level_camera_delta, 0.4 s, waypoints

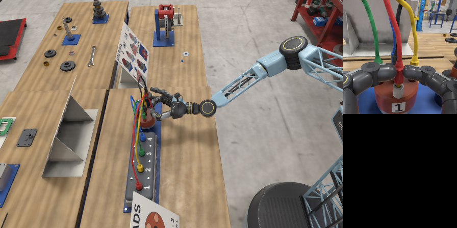R -130 924 824, -99 6 13, 13 2 99, 8, tips 0 -17 158, 30 94 176, 0 14 160, -30 94 177. Camera 1928, -3 77 64, 100 3 0

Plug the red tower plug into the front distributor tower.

R500509499500500500492t500510494m500483489
